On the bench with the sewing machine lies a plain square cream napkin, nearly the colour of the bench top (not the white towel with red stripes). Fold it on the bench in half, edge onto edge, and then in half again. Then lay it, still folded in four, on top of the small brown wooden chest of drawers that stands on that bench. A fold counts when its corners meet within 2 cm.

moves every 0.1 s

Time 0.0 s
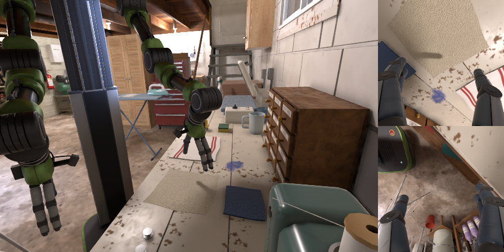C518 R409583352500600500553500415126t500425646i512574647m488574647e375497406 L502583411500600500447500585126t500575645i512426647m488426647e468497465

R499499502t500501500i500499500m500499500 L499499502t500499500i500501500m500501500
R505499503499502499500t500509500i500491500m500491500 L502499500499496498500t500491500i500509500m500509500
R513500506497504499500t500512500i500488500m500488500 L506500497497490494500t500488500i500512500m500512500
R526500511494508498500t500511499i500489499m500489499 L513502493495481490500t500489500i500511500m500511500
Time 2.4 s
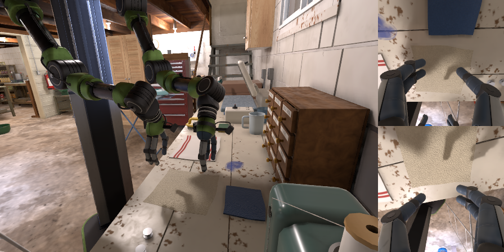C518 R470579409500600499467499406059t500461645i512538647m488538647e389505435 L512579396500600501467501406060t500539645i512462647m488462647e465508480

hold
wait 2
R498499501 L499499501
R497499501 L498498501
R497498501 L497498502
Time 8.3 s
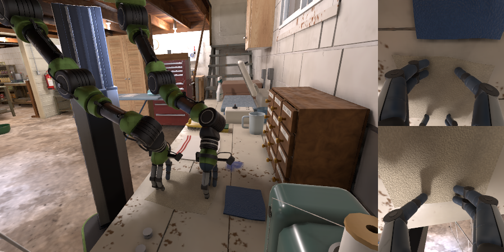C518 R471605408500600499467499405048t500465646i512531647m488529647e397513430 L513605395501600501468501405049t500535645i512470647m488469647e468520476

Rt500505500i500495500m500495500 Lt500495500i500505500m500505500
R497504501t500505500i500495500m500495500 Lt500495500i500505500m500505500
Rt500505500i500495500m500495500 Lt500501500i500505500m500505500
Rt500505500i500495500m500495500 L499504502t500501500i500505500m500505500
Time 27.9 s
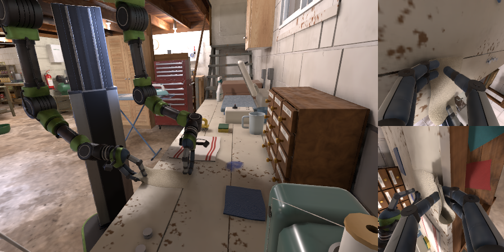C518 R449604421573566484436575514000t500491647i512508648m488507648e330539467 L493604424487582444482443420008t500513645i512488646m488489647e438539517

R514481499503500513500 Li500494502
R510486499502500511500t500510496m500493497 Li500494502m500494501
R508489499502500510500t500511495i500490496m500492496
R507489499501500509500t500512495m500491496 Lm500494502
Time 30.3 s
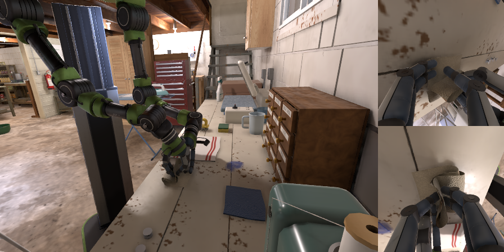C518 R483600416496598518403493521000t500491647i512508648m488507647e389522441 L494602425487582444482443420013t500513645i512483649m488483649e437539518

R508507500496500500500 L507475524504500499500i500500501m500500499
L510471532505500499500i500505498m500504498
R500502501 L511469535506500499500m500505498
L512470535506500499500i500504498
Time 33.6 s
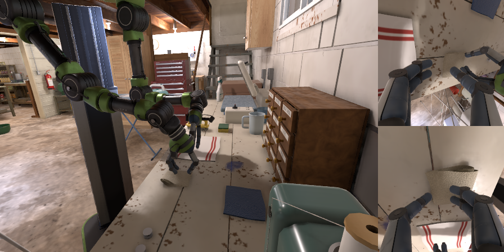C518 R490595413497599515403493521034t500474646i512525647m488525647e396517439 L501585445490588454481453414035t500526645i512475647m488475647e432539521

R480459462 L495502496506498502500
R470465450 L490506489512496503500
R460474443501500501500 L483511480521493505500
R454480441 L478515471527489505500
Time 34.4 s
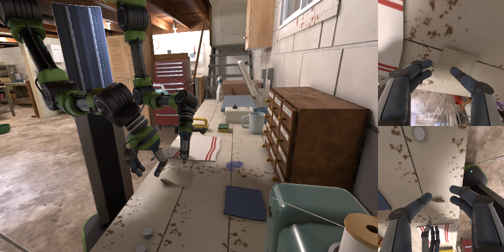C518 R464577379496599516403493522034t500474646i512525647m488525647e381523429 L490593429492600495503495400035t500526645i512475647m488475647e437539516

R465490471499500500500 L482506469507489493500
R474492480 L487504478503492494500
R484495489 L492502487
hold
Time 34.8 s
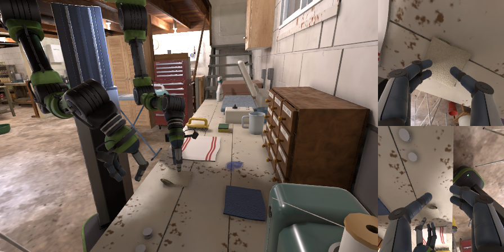C518 R453574371497599515403494522034t500474646i512525647m488525647e376525427 L485595421500600501514501401035t500526645i512475647m488475647e438539512

hold
hold
hold
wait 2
L500499502
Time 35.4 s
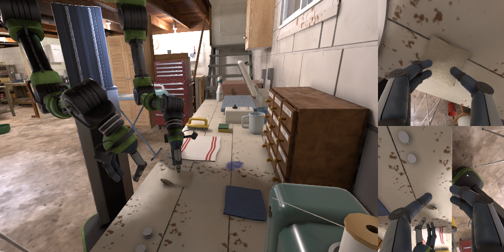C518 R453574371496599515403493522034t500474646i512525647m488525647e376525427 L485595420500600501514501401035t500526645i512475647m488475647e438539512

R499499501
hold
hold
hold
L500503501t500503500i500497500m500497500
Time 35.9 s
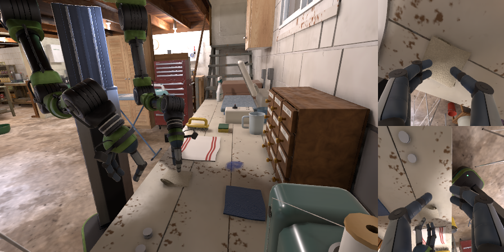C518 R453574371496599515403493522034t500474646i512525647m488525647e376525427 L485595420500600501514501401035t500526645i512475647m488475647e438539512

L501507501
L502513502
L502516502
L501518502
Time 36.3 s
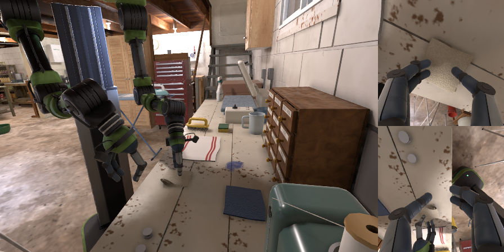C518 R453574371496599515403493522034t500474646i512525647m488525647e376525427 L486600421500600501514501401040t500529645i512472647m488472647e438539512

L500517502
L500514501
L499511501
L498506501500504500500
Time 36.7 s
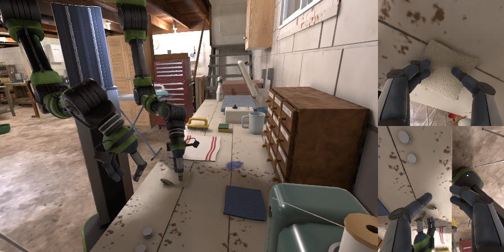C518 R453574371496599515403493522034t500474646i512525647m488525647e376525427 L486604421500600501514501401040t500529645i512472647m488472647e439539512

L495503501500510500500
L492502502500517500500
L490502503501523500500
L488501504501528500500
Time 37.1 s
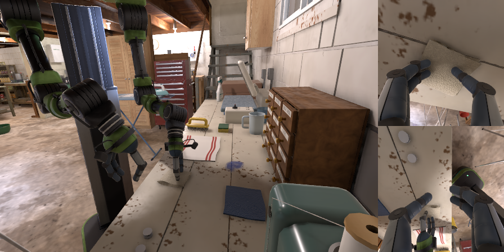C518 R453574371496599515403493522034t500474646i512525647m488525647e376525427 L484604421501600501494501400040t500529645i512472647m488472647e439539512

L486501504501532500500
L485502504500534501500
L485502504500535501500
L485502504501535501500m500499500
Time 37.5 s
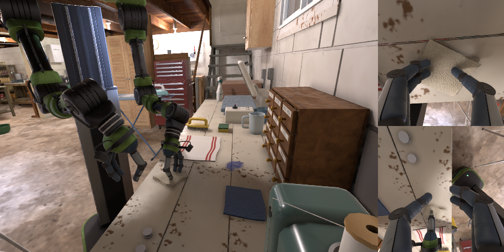C518 R453574371496599515403493522034t500474646i512525647m488525647e376525427 L480604422501600500457500410040t500529645i512472647m488472647e440539511

L485501504501535500500
L485501504501535500500t500501501
L484502504501536500500m500500499
L484502504501536501500
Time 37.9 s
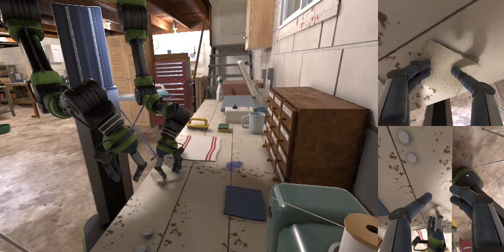C518 R453574371496599515403493522034t500474646i512525647m488525647e376525427 L475604423502600500425501434039t500528645i512472647m488472646e441538508

L483502504501536501500
L482502505501535501500m500500501
L480502506501534500500t500503501m500500501
L477502506501530500500
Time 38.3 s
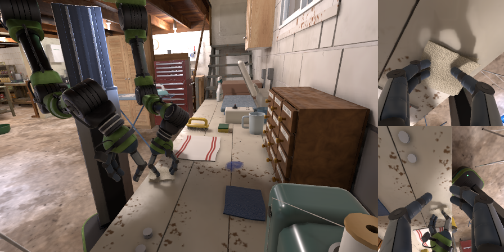C518 R453574371496599515403493522034t500474646i512525647m488525647e376525427 L469604424501600499405501469039t500528645i512472647m488472647e442537505

L474502507501524500500t500504501
L475502507501516500500
L479502506501509500500
L486502505t500504501
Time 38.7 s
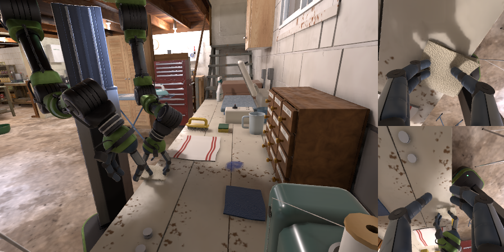C518 R453574371496599515403493522034t500474646i512525647m488525647e376525427 L462604426501600500401501487039t500528645i512472647m488472647e441538505

L492501503t500505501
L496494502
L497486501500501498500
L493477501500504489500
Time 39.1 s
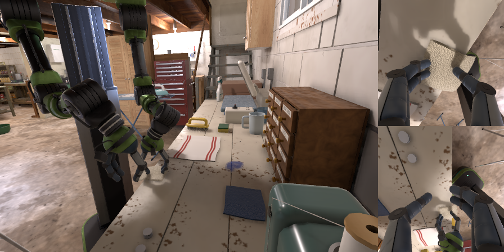C518 R453574371496599515403493522034t500474646i512525647m488525647e376525427 L461602426502600500401502488043t500532646i512472647m488472647e440538506

L487471502500507478500t500498500
L477473502499510466500t500497499
L469479502499511459500
L462489503499513455500
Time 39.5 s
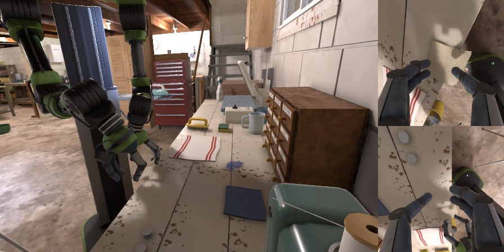C518 R453574371496599515403493522034t500474646i512525647m488525647e376525427 L454594427540592496408540499040t500529645i512472647m488472647e435539514

L458499503498513454500
L456512504498513455500
L458523505498513458500
L467530504498511467500
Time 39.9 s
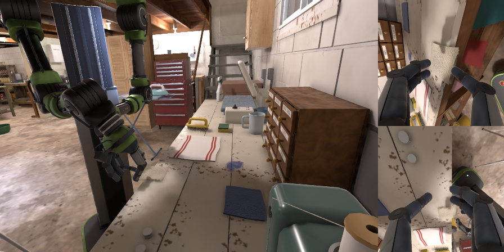C518 R453574371496599515403493522034t500474646i512525647m488525647e376525427 L441598429579560486441580509040t500529645i512472647m488472647e432539518

L478533503499508477500
L489529503499504488500
L495523502
L499514502
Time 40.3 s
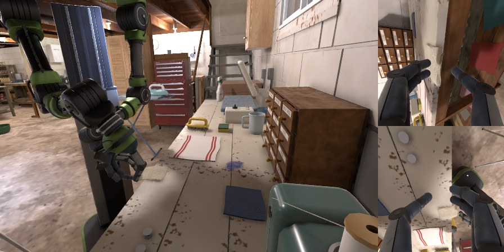C518 R453574371496599515403493522034t500474646i512525647m488525647e376525427 L437607429586546481455589510040t500529645i512472647m488472647e430539514

L500507501
hold
hold
hold
L504500500
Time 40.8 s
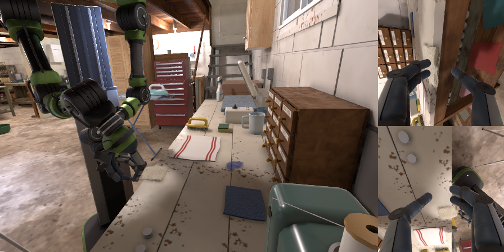C518 R453574371496599515403493522034t500474646i512525647m488525647e376525427 L437608429586547481454588510040t500529645i512472647m488472647e430539513

L510501498
L517502497
L522502496
L525501496
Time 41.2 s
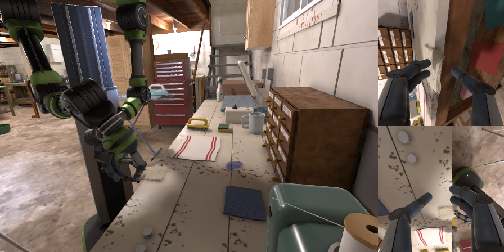C518 R453574371496599515403493522034t500474646i512525647m488525647e376525427 L443609428586547481454588510040t500529645i512472647m488472647e430539514

L524501496
L520500497
L515500498
L509499499
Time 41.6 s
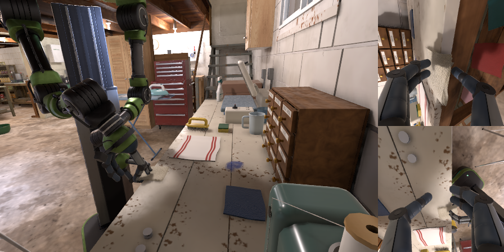C518 R453574371496599515403493522034t500474646i512525647m488525647e376525427 L450609426586547481454588510040t500529645i512472647m488472647e431539514

hold
hold
hold
L499499501t500496500i500505500m500505500
L498498501t500495500i500506500
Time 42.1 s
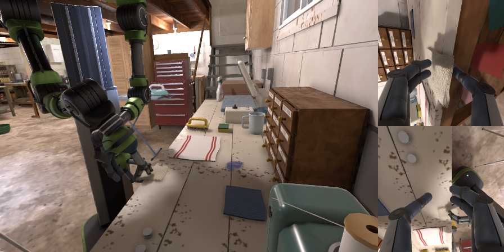C518 R453574371496599515403493522034t500474646i512525647m488525647e376525427 L450609426586547481454588510036t500527645i512474647m488474647e431539514

L497498501m500506500
L497497501t500495500i500506500m500506500
Lt500495500i500506500m500506500
L498497501t500495500i500506500m500506500
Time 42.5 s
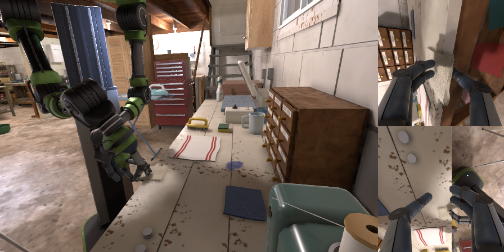C518 R453574371496599515403493522034t500474646i512525647m488525647e376525427 L450608426586547481454588510023t500521645i512481647m488481647e431539514

L498497501t500495500i500506500m500506500
L497497501t500495500i500506500m500506500
L497497501t500495500i500506500m500506500
Lt500495500i500506500m500506500
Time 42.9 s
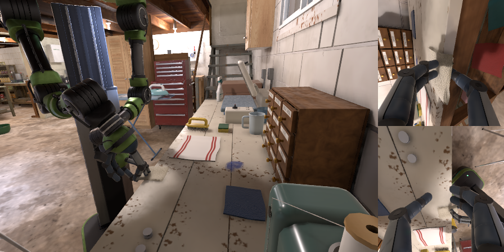C518 R453574371496599515403493522034t500474646i512525647m488525647e376525427 L449608426586547481454588510010t500515645i512488647m488488647e431539514

L498498501t500495500i500506499m500506499
L498498502t500495500i500506499m500506499
Lt500495500i500506500m500506500
Lt500495500
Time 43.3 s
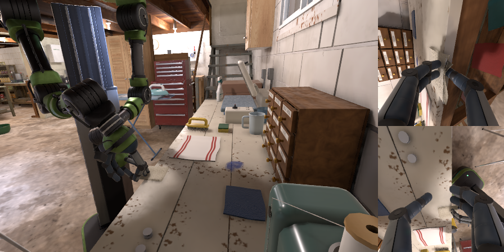C518 R453574371496599515403493522034t500474646i512525647m488525647e376525427 L448607426586547481454588510003t500512647i512492648m488492648e431539515

L499499501t500498499i500507499m500507499
Lt500496498i500504498m500504498
Lt500492497i500507497m500507497
Lt500488496i500509496m500510496
Lt500486494i500511495m500512495
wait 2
Lm500512495
L500497501
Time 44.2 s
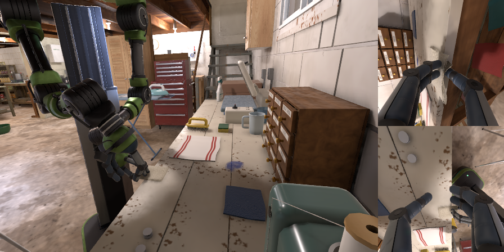C518 R453574371496599515403493522034t500474646i512525647m488525647e376525427 L448607426586547481454588510002t500511646i512493648m488492648e431539515

L500491500
L501481500
L503471500
L509463500t500488495
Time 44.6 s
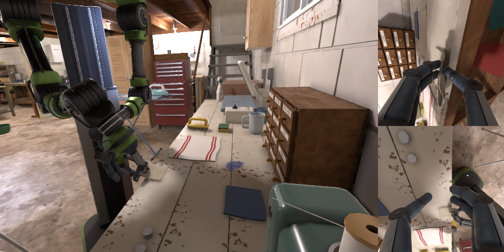C518 R453574371496599515403493522034t500474646i512525647m488525647e376525427 L449602426586547481454588510000t500511646i512493647m488493648e432539516

L518457500
L532454500500500499500
L546453500
L556453500
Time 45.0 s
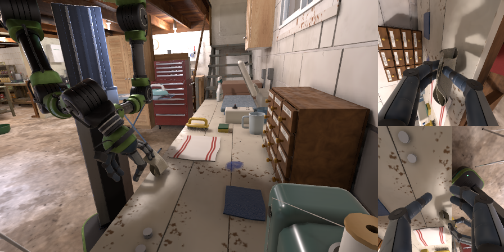C518 R453574371496599515403493522034t500474646i512525647m488525647e376525427 L458587425586547480454588510000t500511646i512493647m488493648e433539520

L562454500500500498500
L563455500
L564455500
L563455500500499498500
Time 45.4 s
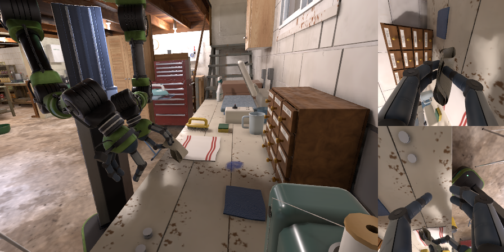C518 R453574371496599515403493522034t500474646i512525647m488525647e376525427 L480572425586547480454588510000t500511646i512493647m488493648e433539520

L563454500
L562453499500499498500
L562452499499500497500
L561451499
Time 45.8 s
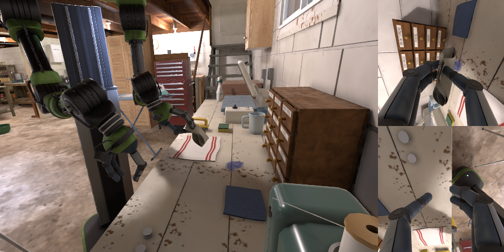C518 R453574371496599515403493522034t500474646i512525647m488525647e376525427 L501556424587545480456589510000t500511646i512493647m488493648e436539512

L561451500500500497500
L561450500500499497500
L560451500500499497500
L560451499
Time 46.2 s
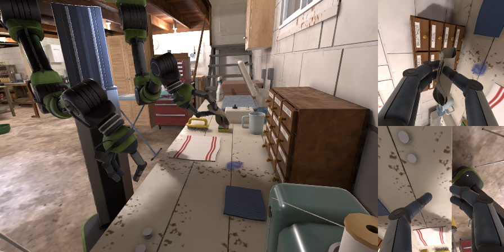C518 R453574371496599515403493522034t500474646i512525647m488525647e376525427 L522539423588543480458590509000t500511646i512493647m488493648e444537501

L560451499499500497500
L561451499
L562453498
L564457496500500500500
